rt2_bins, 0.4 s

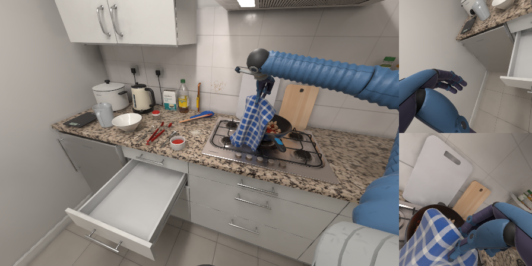R 615 -655 1191, 9 -13 -99, 21 -97 15, 5, tips 13 17 146, 22 37 140, 6 38 140, -9 36 58. L 500 421 1098, 0 0 -100, -99 -17 0, 116, tips 15 27 139, 23 -111 142, 6 -111 142, -10 -112 137. Camera 83 -41 1462, 75 -38 -54, -45 -89 1

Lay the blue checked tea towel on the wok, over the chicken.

0 139 78 104 129 135 126 255 128 128 128 128 128 128 128 128 128 128 128 128 128 128 128 128 128 128 0 128 128 128 128 128 128 128 128 128 128 128 128
